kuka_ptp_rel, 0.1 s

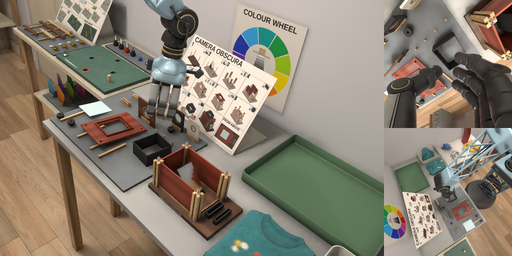R joints -2 37 -15 102 11 52 117, 674 -98 176, -17 2 -99, -70 -71 11, 18, tips 0 -22 176, 30 20 178, 0 19 178, -30 19 178. Torso joints 530. Camera 55 -749 768, 62 52 -59, 69 -72 10

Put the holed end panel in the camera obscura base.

PTP_REL {A1 -1.78, A2 0.69, A3 -0.81, A4 -0.79, A5 2.52, A6 0.28, A7 6.37}
GRIP(18.2)
